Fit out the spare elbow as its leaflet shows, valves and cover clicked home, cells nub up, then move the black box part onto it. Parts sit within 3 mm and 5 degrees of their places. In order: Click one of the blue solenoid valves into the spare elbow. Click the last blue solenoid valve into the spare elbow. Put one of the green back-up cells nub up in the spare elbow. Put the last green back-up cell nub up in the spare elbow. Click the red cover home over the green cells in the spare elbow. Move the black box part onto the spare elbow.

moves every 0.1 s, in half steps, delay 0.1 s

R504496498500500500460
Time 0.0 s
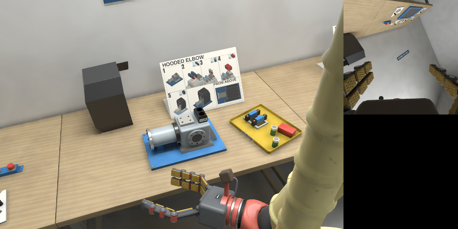C540 R484640352410508542458459419132e576536307

R509498509494504501460
R519498526482510501460
R533500552469520501500
R548500574456528504500
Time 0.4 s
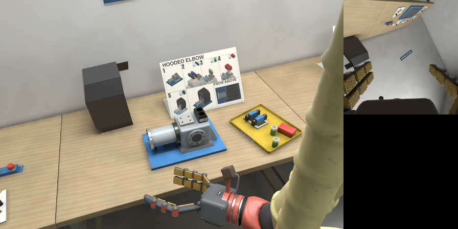C540 R486640355412511545455452424132e578535307

R556502585449536507460e542482477
R559502591446540509460e545488470
R559504591447542511460e535490472
R558506589448542513460
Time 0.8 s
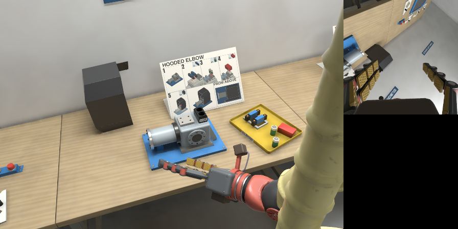C540 R497642372423525559444428458104e585532303

R556508590449544515460
R556510590451546515460
R555508588452548517460
R556510585452548517462
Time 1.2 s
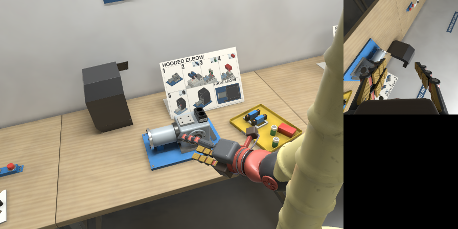C540 R507644388436538567446416497072e587529301

R558510585453548519500
R558510585456550520500
R556512585459550520500
R556514585459550520500
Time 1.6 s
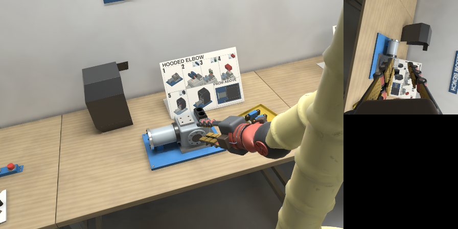C540 R519647408455555570468417545034e584526304

R556516585460552522500
R555516584461554521500
R555516584462554523500
R557518583464554522500
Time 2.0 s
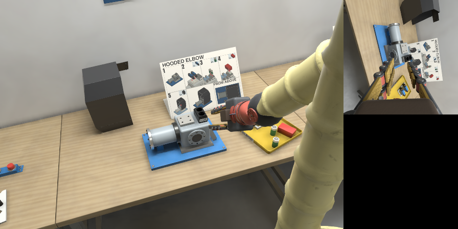C540 R530650425470569566501431572034e579525314

R559520586467556523500
R559522586467556523500e483518580
R562522587470556524500e487524585
R563524586471558523500e493526591
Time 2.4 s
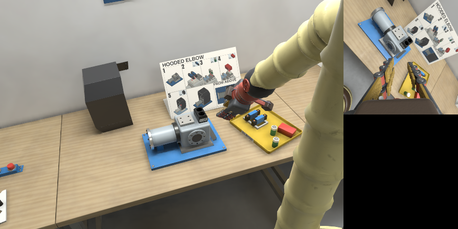C540 R540655442482580557541453578034e576527329

R563526586473558522500e492528598
R559530586475560521500e494534601
R556532585477560520500e496540600
R555534584479562516500e499548601
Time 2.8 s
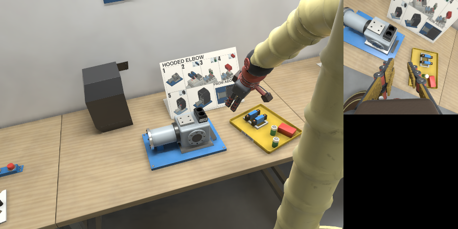C540 R553661460490588546576476561034e575533347

R556536585480564513500e499554601
R555540584482564510500e497562602
R555542584486566508500e498568599
R553546580491566505500e497576598
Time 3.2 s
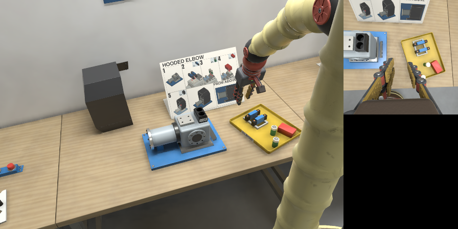C540 R564669478500594535597491524034e575542366

R552550578494566501500e495584594
R551552577496568497500
R550558575503568496500
R548562574506568494500
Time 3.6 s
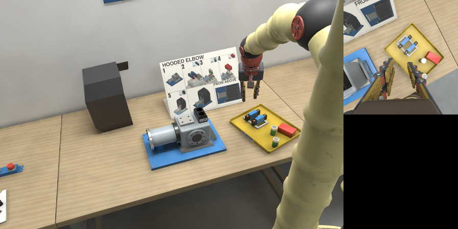C540 R574678492512595527598492483034e575558384

R545570569511566494500
R543574565514566497500
R538580557517562498500
R534580550518558499500
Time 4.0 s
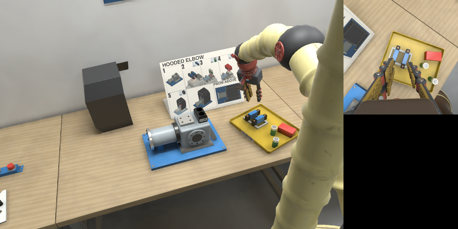C540 R585694509529593522575492435034e573578399

R524568535516544500500
R514548522513530502500
R505524509508516502500
R502508499
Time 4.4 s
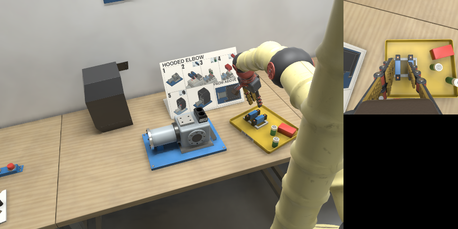C540 R589707516535592520553499415034e573596407

R501498497503500501500
hold
hold
hold
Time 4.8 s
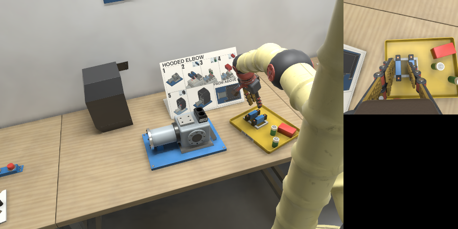C540 R589708516535591521552500415034e573598408

hold
R502494495
R503492494
hold
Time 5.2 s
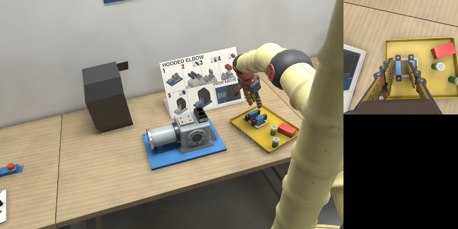C540 R589708516535591521553500415034e573598408

hold
hold
R496518502
R491542505
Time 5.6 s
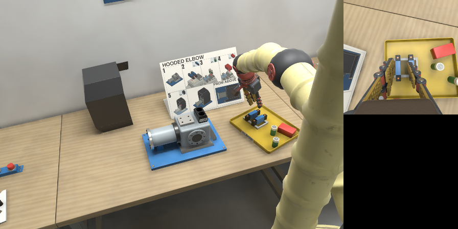C540 R589707516534591521553500415034e574597407

R490564503
R493562504
R498550501
R501536497
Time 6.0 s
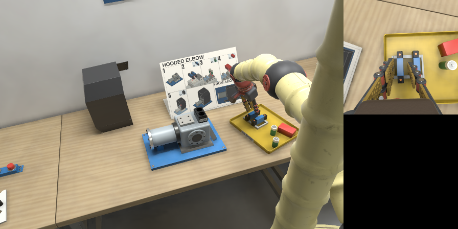C540 R587720518535592521552499415034e572607410

R502518495
hold
hold
R503494496500500500475
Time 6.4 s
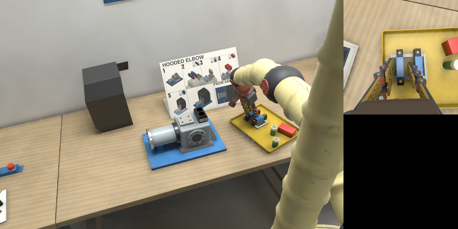C540 R587724518535591521553500415034e572611411

R503496496
hold
hold
hold
hold
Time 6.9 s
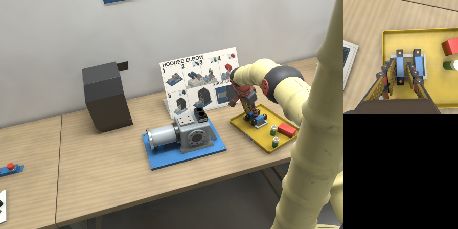C540 R587724518535591521553500415027e572612411

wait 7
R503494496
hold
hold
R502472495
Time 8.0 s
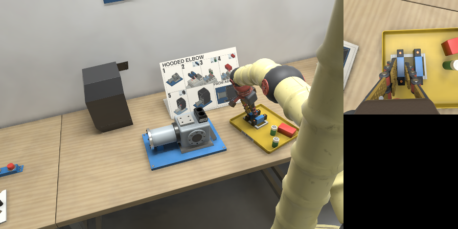C540 R587724518535591521553500415017e572611411

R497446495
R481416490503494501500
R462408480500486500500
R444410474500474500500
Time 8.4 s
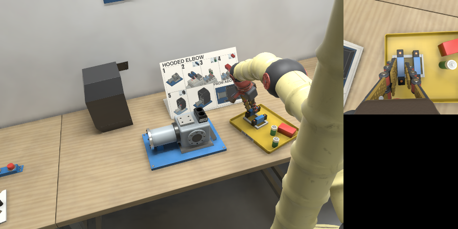C540 R586716517534591522554500416019e572603409

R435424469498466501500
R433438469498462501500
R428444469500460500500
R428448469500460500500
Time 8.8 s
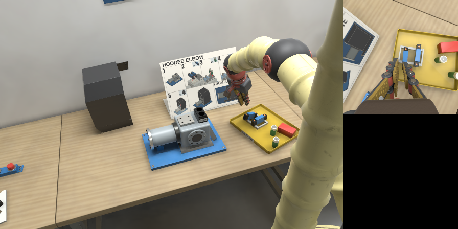C540 R575702513530591528568501427010e567586401

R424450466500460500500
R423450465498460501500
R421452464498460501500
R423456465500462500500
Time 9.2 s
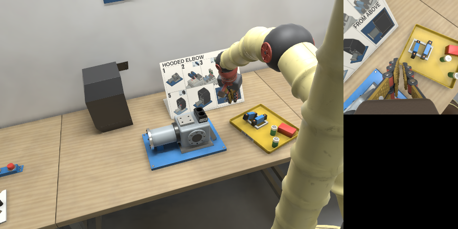C540 R557691506520591537588500452008e563573393

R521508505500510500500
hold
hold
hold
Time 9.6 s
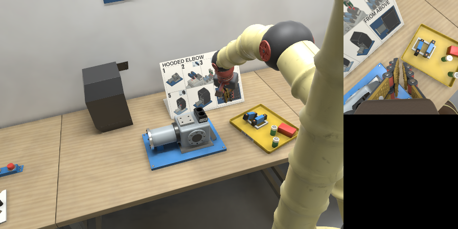C540 R555690505519591537589500455008e563573393

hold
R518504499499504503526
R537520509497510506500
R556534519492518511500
